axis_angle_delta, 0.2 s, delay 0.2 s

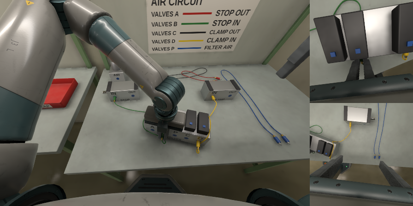R 404 -421 1124, 0 0 -100, 0 -100 0, 128. L 336 -31 846, 0 0 -100, -24 -97 0, 12. Base. Camera 131 -2 1319, 63 1 -77, 2 -100 0

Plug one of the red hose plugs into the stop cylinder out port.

right position: 3.1 0.1 -2.1; rotation: 0.01 0.01 -1.00 10.1; gripper: 4.8
left position: -0.5 0.2 1.2; rotation: 0.81 0.44 0.39 0.1; gripper: 2.9
base: 0.0 0.0 0.0
